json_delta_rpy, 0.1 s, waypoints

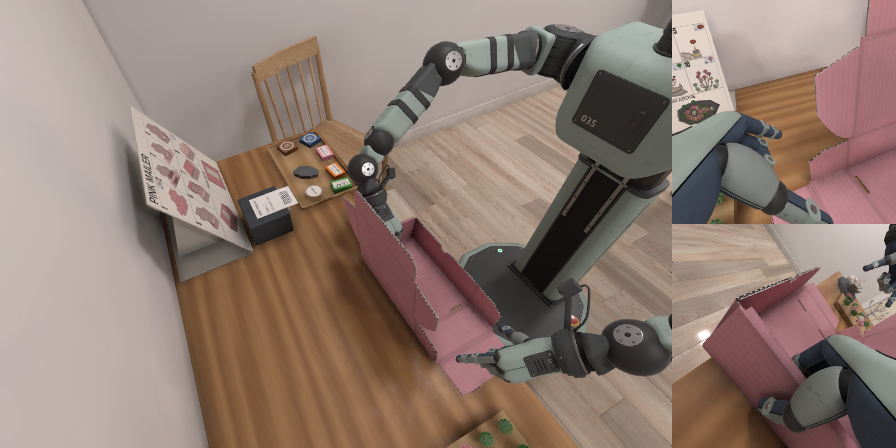R 588 -111 833, 0 0 -100, -9 100 0, 8, tips 13 23 104, 17 43 105, 2 43 105, -10 42 102. L 615 216 933, 5 -64 -76, -100 -7 0, 61, tips 12 11 103, 13 -89 104, 5 -37 62, -8 -34 55. Base. Camera 907 317 1528, -25 -60 -76, -89 45 -6

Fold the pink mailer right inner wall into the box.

{"right": {"position": {"x": 0.4, "y": -0.5, "z": 19.8}, "grip": 0.21, "thumb": {"thumb_x": 0.0, "thumb_y": -4.8, "thumb_z": -0.3}, "index": {"index_x": 0.1, "index_y": 9.0, "index_z": -0.4}, "middle": {"middle_x": -0.1, "middle_y": 7.9, "middle_z": -0.2}, "ring": {"ring_x": 0.0, "ring_y": 10.2, "ring_z": 0.6}}, "left": {"position": {"x": 7.9, "y": 4.1, "z": -41.0}, "rotation": {"roll": -1.7, "pitch": -0.6, "yaw": 0.8}, "grip": 0.74, "thumb": {"thumb_x": 0.6, "thumb_y": -0.6, "thumb_z": 0.8}, "index": {"index_x": 0.1, "index_y": 0.1, "index_z": 0.1}, "middle": {"middle_x": 0.0, "middle_y": -0.1, "middle_z": 0.0}, "ring": {"ring_x": 0.0, "ring_y": 0.0, "ring_z": -0.6}}, "base": {"forward": 0.2, "left": 0.0, "turn_left": 0.0}}
